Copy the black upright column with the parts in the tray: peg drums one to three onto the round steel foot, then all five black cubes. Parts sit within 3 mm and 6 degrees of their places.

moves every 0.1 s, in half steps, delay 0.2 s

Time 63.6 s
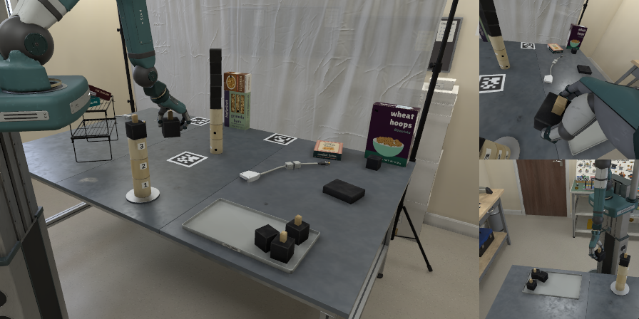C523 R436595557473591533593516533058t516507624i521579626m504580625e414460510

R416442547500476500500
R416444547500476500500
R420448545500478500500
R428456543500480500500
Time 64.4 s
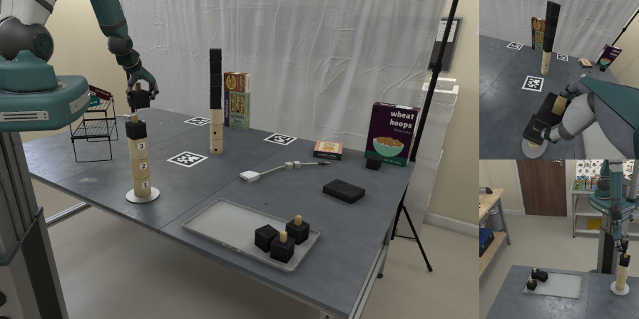C523 R405575573465591522577515561058t515507624i521579626m504580625e390446503

R483526506500496500500
R492524501
R496514501
hold
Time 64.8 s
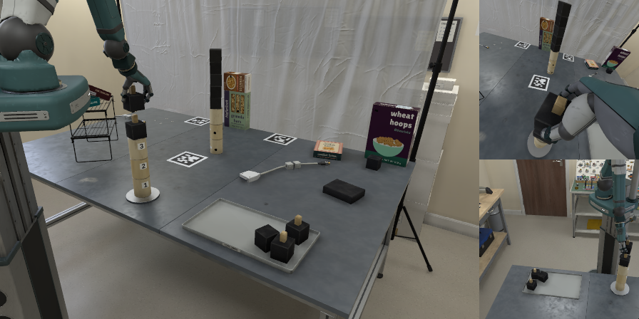C523 R400579576464591520574515565058t515507624i521579626m504580625e389448507

hold
hold
R502502499
R502506499503502501500
R501510497504504501500
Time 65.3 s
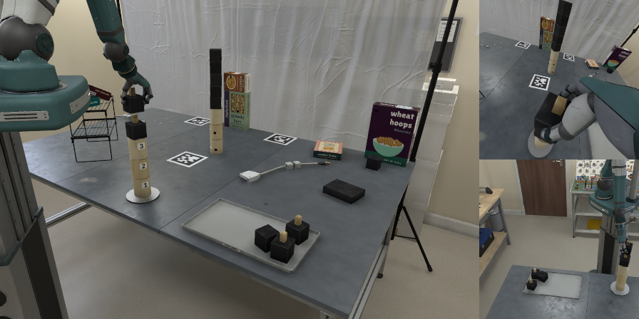C523 R399580576464591520574515565058t515507624i521579626m504580625e389449509

R501512497504504501500
R502512499
R500512500
R500510500
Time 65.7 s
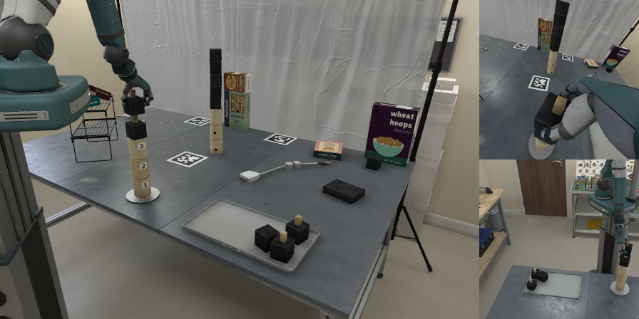C523 R400582576463590524576514564058t515507624i521579626m504580625e390450511

R500510500
R500510500
R500510500
R500510500
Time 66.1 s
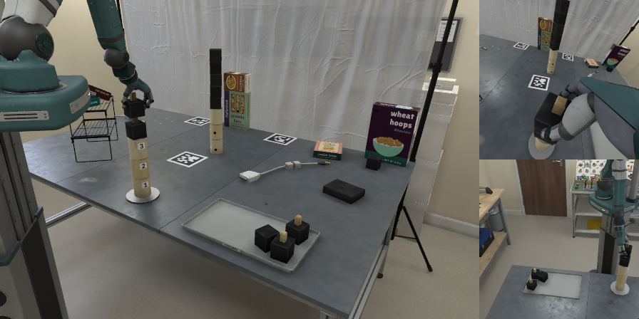C523 R400585576463590524576514564057t515507624i521579626m504580625e390452513

R502512499
R502512499
R502510499
R499508498
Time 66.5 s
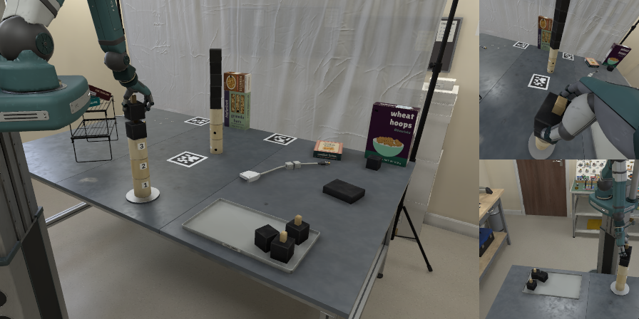C523 R400587576463590524576514564057t515507624i521579626m504580625e391454515

R499510498
R500510500
R500510500
R500510500
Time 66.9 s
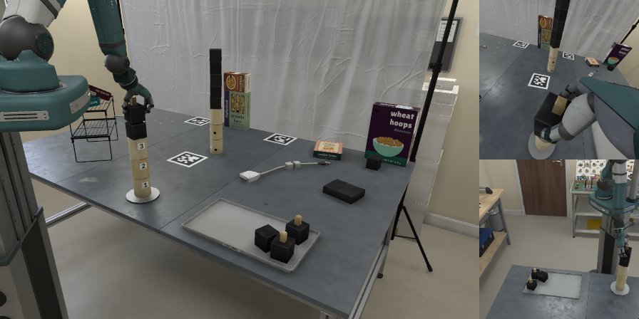C523 R400589576463590523576514564057t515507624i521579626m504580625e391455516

R500510500
hold
hold
R500502500t499504500
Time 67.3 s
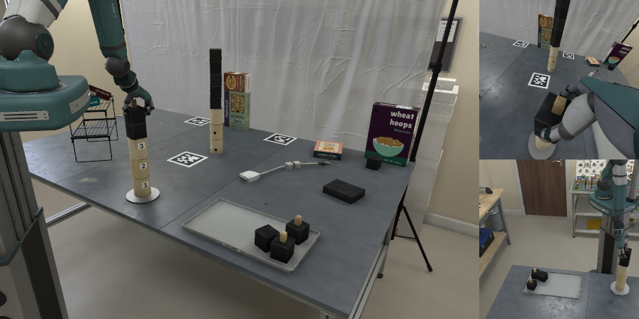C523 R400591576463590524576514564057t515507624i521579626m504579625e392457518

R500504500t500502500m500499500
Rt500499500i500501500m500501500
Rt500497500i500503500m500503500
Rt500496500i500505500m500505500
Rt500491500i500513500m500512500
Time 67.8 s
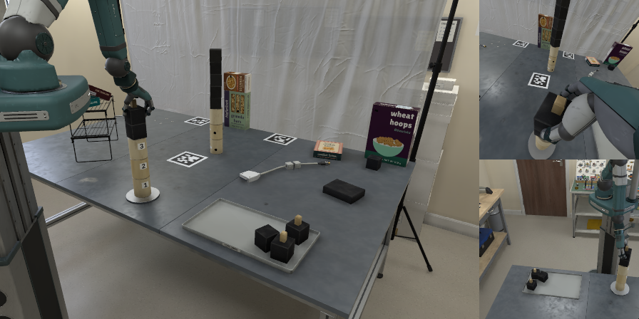C523 R400592576463590524576514564059t516505624i521579626m504580625e392457518

Rt500493500
Rt500499500
R502494499t500503500m500502500
R501474497t500504500
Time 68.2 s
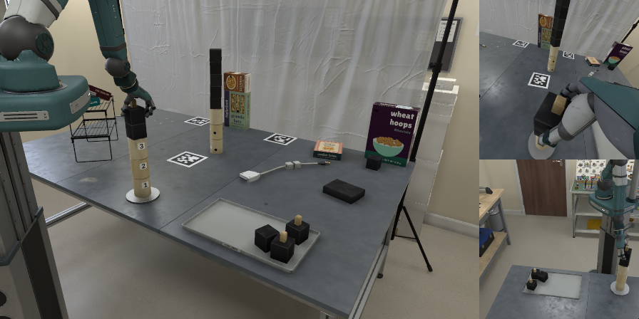C523 R400592576463590524576514564079t515497624i521592626m504591625e392458519

R506452494500502500500
R518432490500504500500
R535428484499506498500
R560444472498508494500
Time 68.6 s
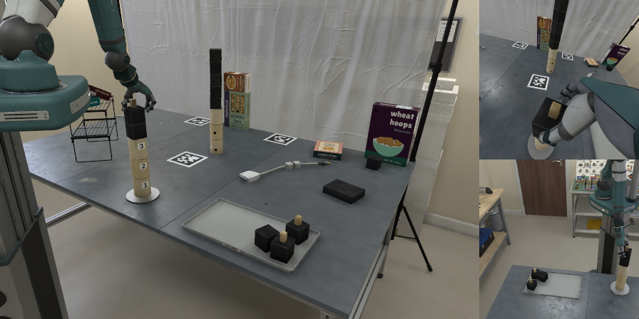C523 R401585575464590524577514563076t516501624i521592626m504592625e391453514

R582468460496510493500
R591498457495510491500
R593520456494508489500
R595532456492506488500
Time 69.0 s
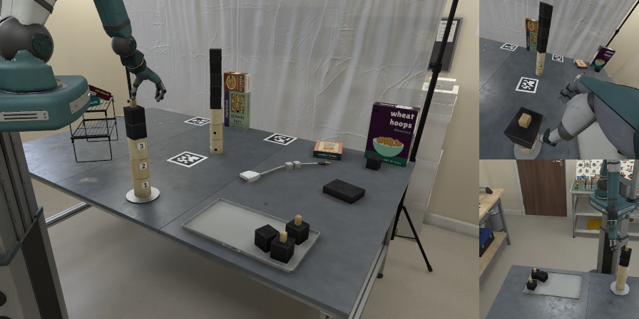C523 R415574569469592525581512557076t516501624i521592626m504592625e393445502

R597534455490506489500
R597532451489504487500
R597532451489502487500
R598534453489500487500
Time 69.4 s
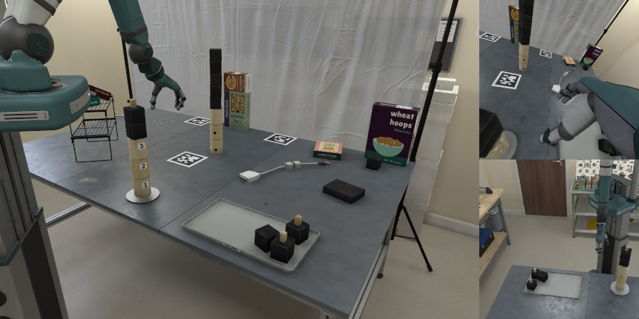C523 R435581560478595520585508553076t516501624i521593626m504592625e402448502

R600536452487498485500
R597536451485496486500
R594534448485496488500
R595532450485494488500
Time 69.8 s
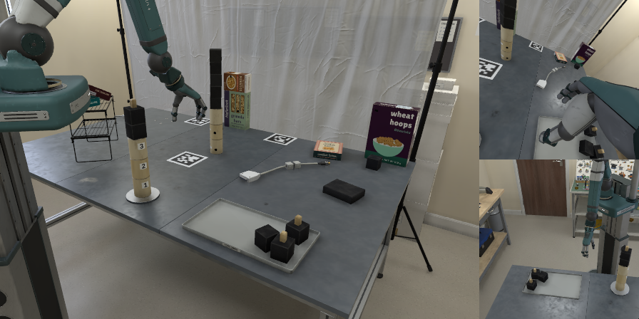C523 R453588551486598513585505553076t516501624i521593626m504592625e414454502

R596532453485492488500
R596534453484492489500
R596536453484490489500
R596534453484490490500
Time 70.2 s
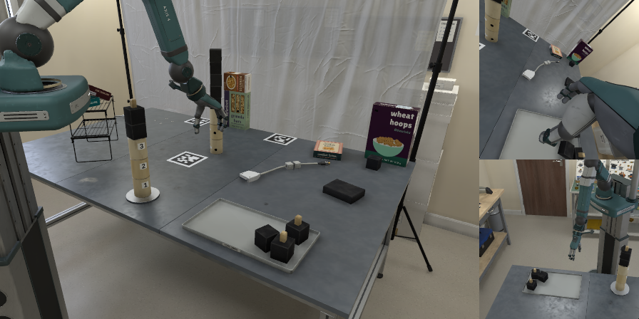C523 R476596540495600499582504556076t516501624i521593626m504592625e426461499

R594530454484490490500
R595530456484490490500
R596534458485488492500
R596534458485488492500
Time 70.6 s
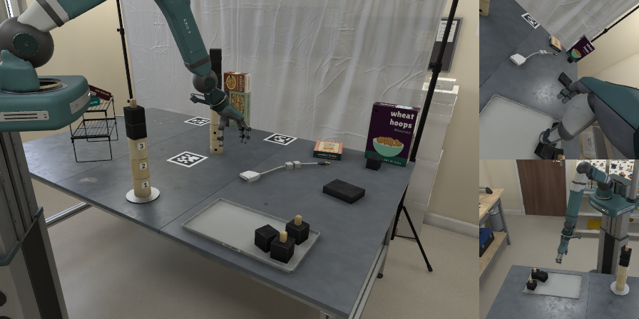C523 R497603530502599487578506562076t516501624i521593626m504592625e437470496

R596532458485490494500
R593532456485490494500
R592532455487490494500
R593530456487492494500
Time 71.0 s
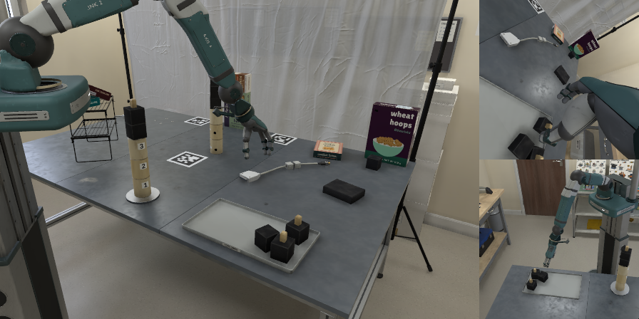C523 R518611521508597476573511567076t516501624i521593626m504592625e447482492

R589528458490494495500
R577526460491494497500
R566524463492496496500
R554520474495498497500
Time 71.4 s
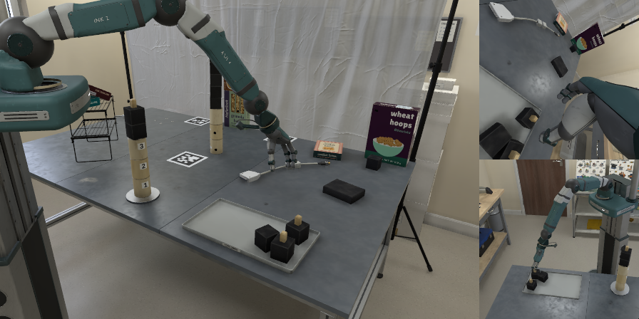C523 R537617511512594468570515570076t516501624i521593626m504592625e454497487

R546518479497498497500
R535518484497498497500
R525514487
R515506493
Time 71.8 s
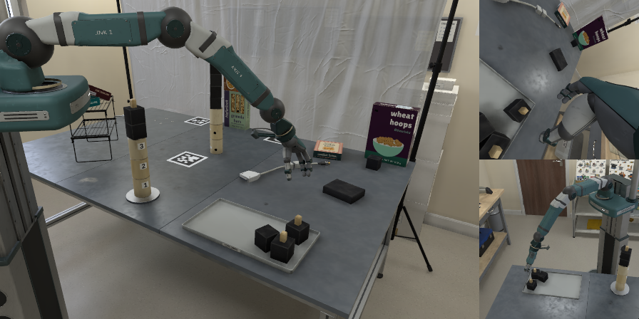C523 R549622505514592464568517571076t516501624i521593626m504592625e458510484

hold
R500500500
hold
R500502500
R500510500e500510500
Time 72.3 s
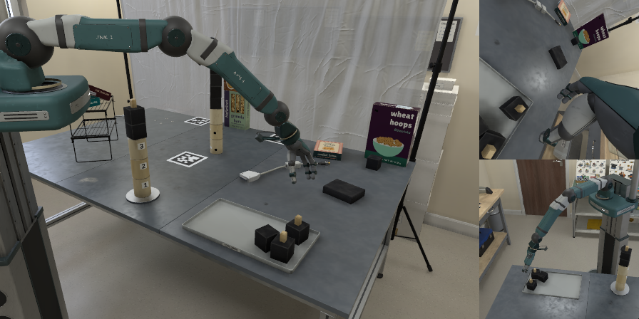C523 R551623504514592464568517571076t516501624i521593626m504592625e458516483

R500524500e500524500
R498538501e500536500
R500548500e500546500
R500550500e500550500
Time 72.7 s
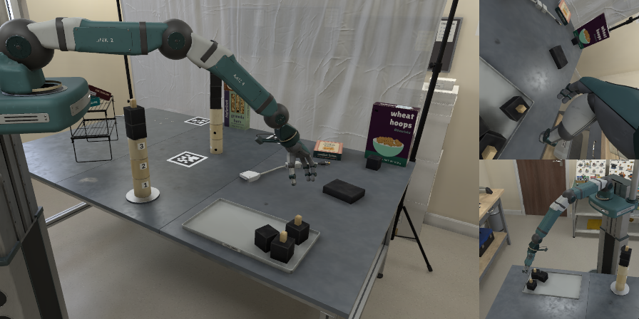C523 R551626504515592464568517571076t516501624i521593626m504592625e458518483

R500546500e500548500
R500544500e500544500
R500542500e500542500
R499538498e500538500
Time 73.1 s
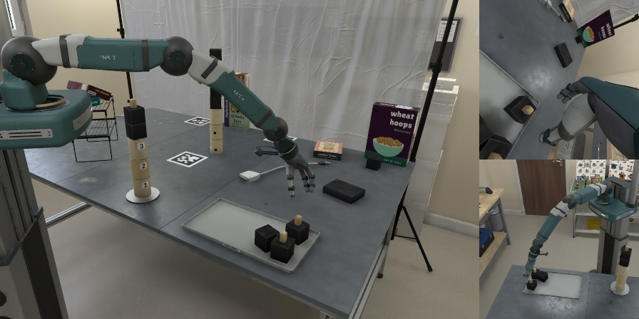C523 R551637504514592464568517571076t516501624i521593626m504592625e458529483

R499536498e500536500
R500536500e500536500
R500536500e500538500
R500534500e500536500
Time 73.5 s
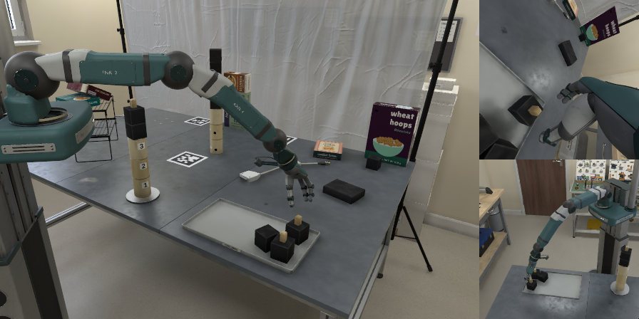C523 R551645504515592464568517571076t516501624i521593626m504592625e458537483

R500528500e500530500
R500514500e500516500
hold
hold
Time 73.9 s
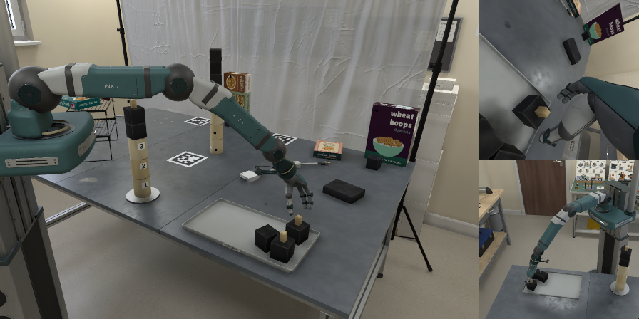C523 R551653504515592464568517571076t516501624i521593626m504592625e458545483

hold
hold
R500532500t500503500i500499500m500498500
R501562502t500505500i500496500m500495500
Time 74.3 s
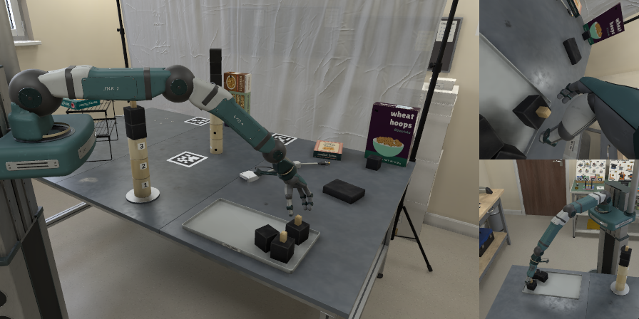C523 R551653504515592464568517571076t516501624i521593626m504592625e458545483

R501574502t500505500m500495500
R501568502t499505500i500496500m500495500
R501550502t499505500i500496500m500495500
R501530502t500505500i500496500m500495500
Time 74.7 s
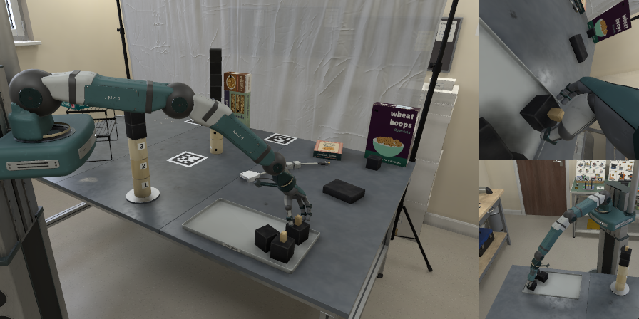C523 R551666504514592464568518571068t516506624i521589626m504588625e458557483

R501516502t500505500i500496500m500495500
R501508502t500504500i500496500m500495500
R500506500t500499500i500496500m500501500
Rt500502500i500499500m500499500
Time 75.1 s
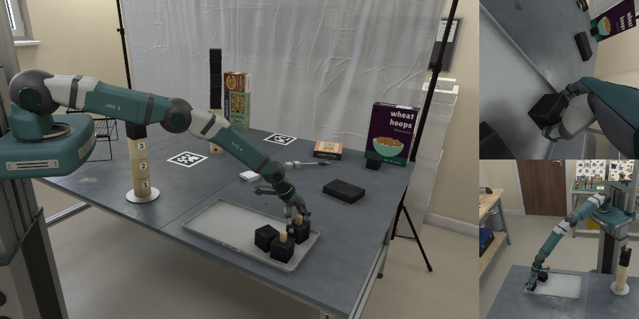C523 R551671505514592464568517571058t515510624i521584626m504583625e456567482

Rt501505500i500499500
Rt501506500
Ri500498500m500498500
hold
R500502500501502502500t500505500
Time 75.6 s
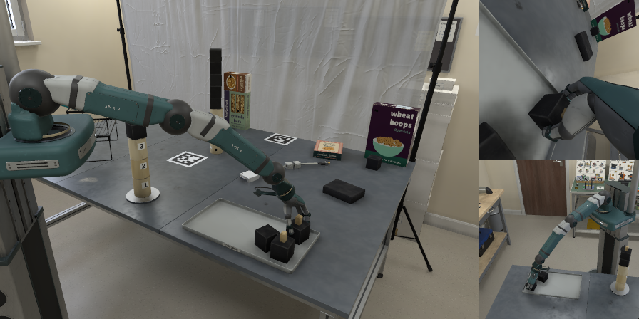C523 R551672505515592464568517571058t515510624i521584626m504582625e456568482

R497502503506512506500
R491500505512522511500
R489502504515528512500
R487502504515528512500
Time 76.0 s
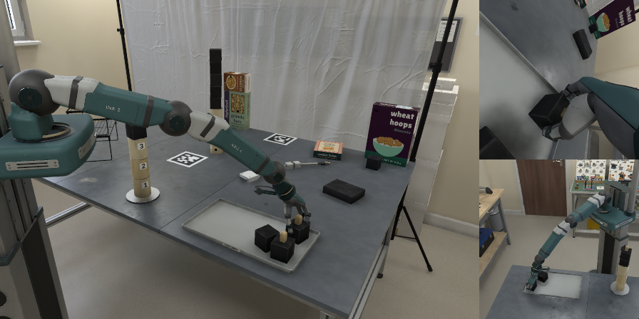C523 R551672505510594466572517567057t515510624i521583626m504582625e456569482

R485502505515528512500
R485502505514530510500
R487502504513530508500
R488500502513530508500
